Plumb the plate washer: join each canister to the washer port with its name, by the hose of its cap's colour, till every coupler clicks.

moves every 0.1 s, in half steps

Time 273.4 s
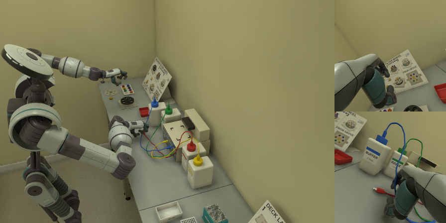C535 R452842670528594521591467526016t524533633i526584635m508554593e435794538 L406792772545584531431555453016t524467633i526416635m509446593e254723735

R503502508497496507500
R508504515493492515500
R516506523492490523500
R517510525489488528500e514474518 L500502500
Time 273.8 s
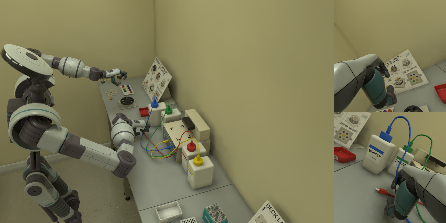C535 R453844673516597518592479532016t524533633i526584635m508554593e436792539 L406792772545584531431555453016t524467633i526416635m509446593e254723735

R520510529486486529500e516470523
R518510528487486527500e512472526
R511520523492488523500e505486522
R508524517495492515500e500496515
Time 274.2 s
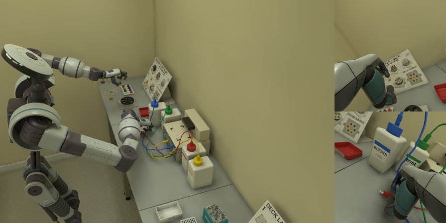C535 R455847678497599510591498542016t524533633i526584635m508554593e439787545 L406792772545584531431555453016t524467633i526416635m509446593e254723735

R503530508e496506509
R499524502
R500514500
hold
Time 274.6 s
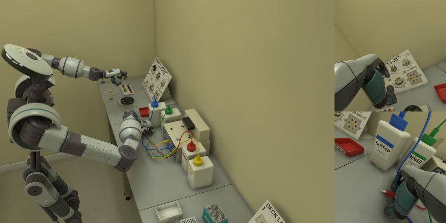C535 R455851679495599510591500543016t524533633i526583635m508554593e438788546 L406792771545584531431555453016t524467633i526416635m509446593e254723735

Ri499500501
hold
Rt500501500i500499501
R498504499t500504500i500496500
Ri501495500
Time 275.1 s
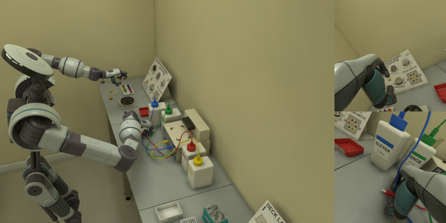C535 R456851679495599510591500542014t524534633i526582635m508554593e438788546 L406792772545584531431555453016t524467633i526416635m509446593e254723735

R498506499t500504500
Ri500496501
Ri500496501
Rt500502501i500496501
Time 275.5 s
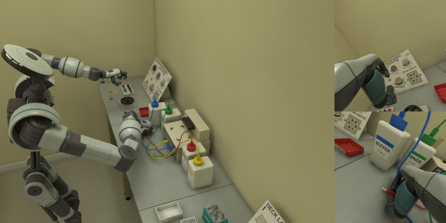C535 R455851679495599510591500542007t524538633i526576635m508554593e438788546 L406792771545584531431555453016t524467633i526416635m509446593e254723735

Rt500502500i501496500
Rt500503500i501495500
Rt500503499i500496499m500500499
R500504500t501511495i502490495m500500496
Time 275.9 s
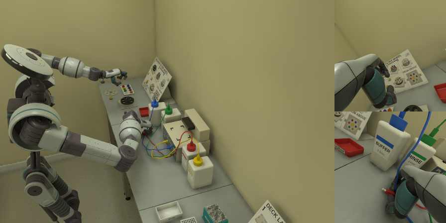C535 R455851679495599510591500542004t524539633i527573635m508554593e438788546 L406792771545584531431555453016t524467633i526416635m509446593e254723735

Rt502518492i503483491
R500504500t503520491i504482490m500500496
R500504500m500500496
Rm500500496
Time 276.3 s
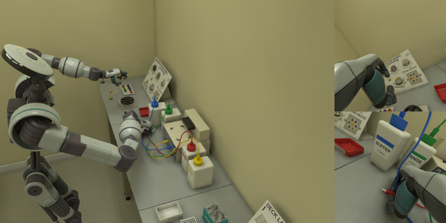C535 R455851679495599510591500542002t524541632i527571634m508555587e438789546 L406792771545584531431555453016t524467633i526416635m509446593e254723735

Rm500500496
Rm500500496
hold
Rm500500496
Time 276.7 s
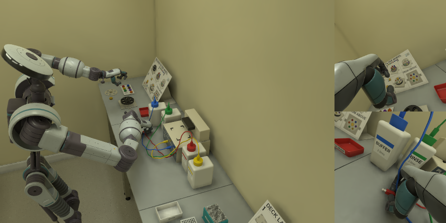C535 R455851679495599510591500542002t524541633i527571634m508555582e438789546 L406792771545584531431555453016t524467633i526416635m509446593e254723735

hold
R500502500
R499486497500504500500m500501498
R500464496499508502500
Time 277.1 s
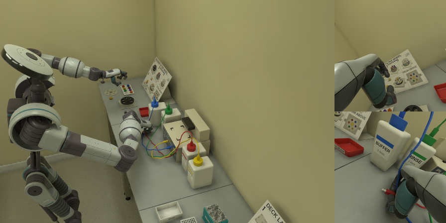C535 R455850679495599510591500542002t524541633i527571634m508555579e438789546 L406792772545584531431555453016t524467633i526416635m509446593e254723735

R502442490501520503500
R503430484500530504500e508484506
R500432480499536506500e507486510
R502432481500538504500e504486515
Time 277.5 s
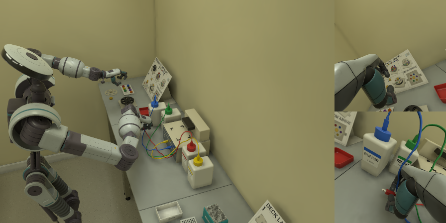C535 R456837676494599512597503524002t524541633i527571634m508556578e439786547 L406792771546584531431555453016t524467633i526416635m509446593e254723735

R501446478500538504500e500494515
R501456478499538506500e497498516
R504468478499538506500e494504517
R505474476499538506500e494504517
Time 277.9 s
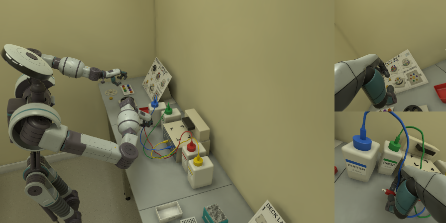C535 R456827671494599515600507497002t524541633i527571634m508556578e439786549 L406792772545584531431555453016t524467633i526416635m509446593e254723735

R503482475497540505500
R501488474497540505500
R501492474500538504500e499496513
R504494473500538504500e510480507
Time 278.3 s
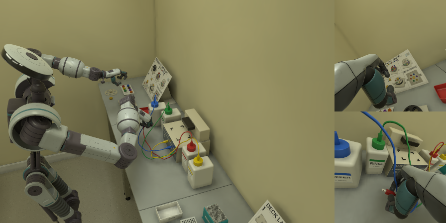C535 R456824666494598518595511470002t524541633i527571634m508556578e437787551 L406792772545584531431555453016t524467633i526416635m509446593e254723735

R506494474499538506500e515474507
R504502473499538506500e512478508
R504504473499538506500t503520490i503482491e511480505
R504504473499538506500e512480503
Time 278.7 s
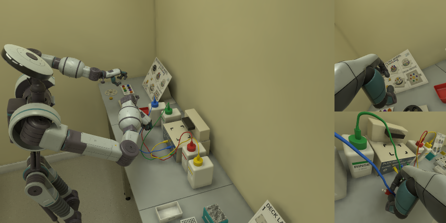C535 R457824661496598521582515445002t523541633i528571634m508556578e440783551 L406792772545584531431555453016t524467633i526416635m509446593e254723735

R504508473499538506500e512478503
R504512473499538506500e517470501
R506512474499538506500t505521490i500482490e518464500
R506520474499538506500e514472498
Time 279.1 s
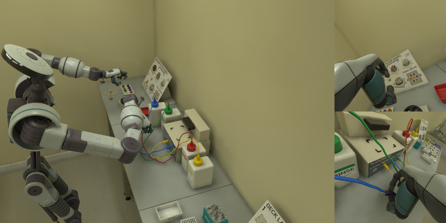C535 R458826655498597522564519425001t521542633i530570635m508556578e443777551 L406792772545584531431555453016t524467633i526416635m509446593e254723735

R506524474499538506500e508484497
R506530474500538509500t505520491i502482490e504496495
R505534476501538507500t505517492i502484491m500500501e498508495
R507538477499536506500t505515493i502487493m500500502e494516495
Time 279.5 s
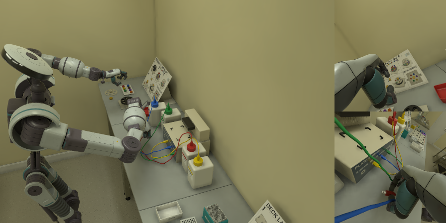C535 R459832650500597524540522411001t521542633i531570636m508556578e444776550 L406792772545584531431555453016t524467633i526416635m509446593e254723735

R505538480499530506500t504512495i498489495m500499503e497508496
R504532486500522504500t504509496i495493496m500499504e504494495
R502518492499512502500t504506498i498494497m500499504e505490498
Ri501495497m500500504
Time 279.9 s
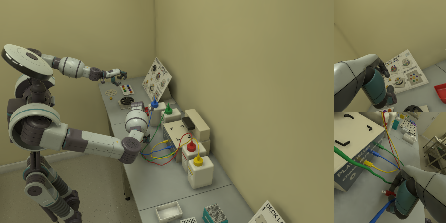C535 R460838647501597524524523406002t522541634i527571637m508555583e444776549 L406792772545584531431555453016t524467633i526416635m509446593e254723735

Rt503506498m500500504
hold
Rm500500503
hold
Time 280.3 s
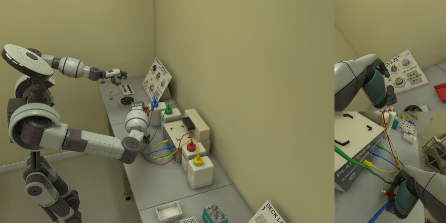C535 R460838647501597523523523405003t523540634i527571636m508554588e444776550 L406792772545584531431555453016t524467633i526416635m509446593e254723735

hold
hold
hold
hold
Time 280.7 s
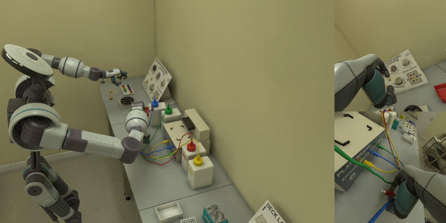C535 R460838647501597523523523405003t523540634i527571636m508555588e444776550 L406792772545584531431555453016t524467633i526416635m509446593e254723735

hold
hold
hold
hold
R519500507502504501500
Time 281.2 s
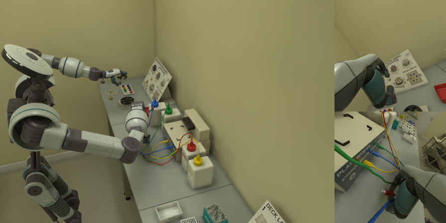C535 R460838647501597524523523405003t523540634i527571636m508555588e444776550 L406792772545584531431555453016t524467633i526416635m509446593e254723735

R539502511502506501500
R558502518500508500500
R568504521500508500500
R567502522500508500500e501476536
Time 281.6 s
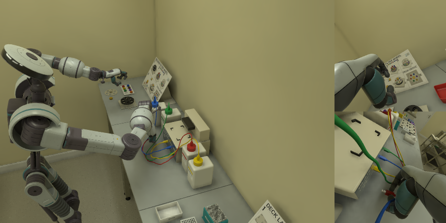C535 R473839651501597524518523404003t523540634i527571636m508555588e444774554 L406792772545584531431555453016t524467633i526416635m509446593e254723735

R561502520500506500500
R551500517500504500500
R542500513
R529500509
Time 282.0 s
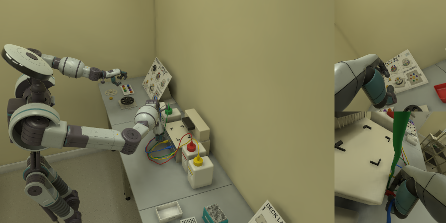C535 R483839654501597523515523404003t523540634i527571636m508555588e443770561 L406792772545584531431555453016t524467633i526416635m509446593e254723735

R517500506
R512500503
R510498502
R510498502
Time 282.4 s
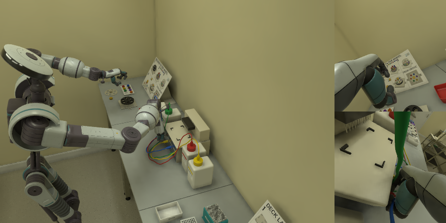C535 R485839655501597523515523404001t523541634i527571636m508555588e443770563 L405792772545584531431555453016t524467633i526416635m509446593e254723735

hold
Rt502507497i501494497
hold
Rt502508497i501492496m500500499
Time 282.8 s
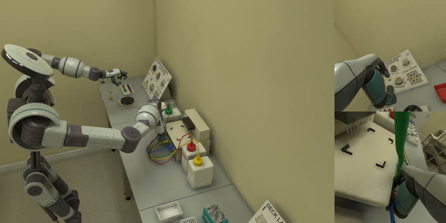C535 R485839655502597524515523404001t522541634i527571636m508555588e443769563 L406792772545584531431555453016t524467633i526416635m509446593e254723735

R504500500
R508500502t502509497i501491496m500500498
R511500505
R509500504t504510496i502490495
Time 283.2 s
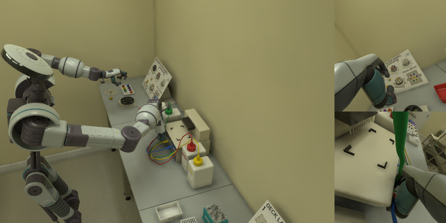C535 R486839656501597523516523404000t521542634i527571637m508555586e443769564 L406792772545584531431555453016t524467633i526416635m509446593e254723735

R508500502
Rt504511495i502489494m500500499
hold
Rt504512495i502488493m500500498
R506502501m500500499
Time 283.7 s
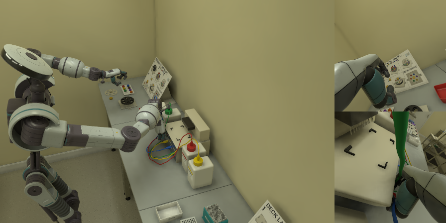C535 R486839656502597524516523404000t521542634i527571637m509555585e443769565 L405792771546584531431555453016t524467633i526416635m509446593e254723735

Rt504508496i502493495m500500501
R504502500t503501498i500501497m500499504
Rt503496500i499507498m500499505
R503500499t503495500i499508499m500500507
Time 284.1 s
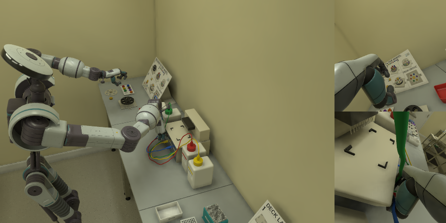C535 R486839656502597524516523404002t523541633i527574635m509554588e443769565 L406792772545584531431555453016t524467633i526416635m509446593e254723735

R488500497500498500500t502495501i499507500m500500503
R475502493500496500500t501496500m500501503
R467504489500496500500t501498500e506506478
R468502492500496500500t500501500i500499500
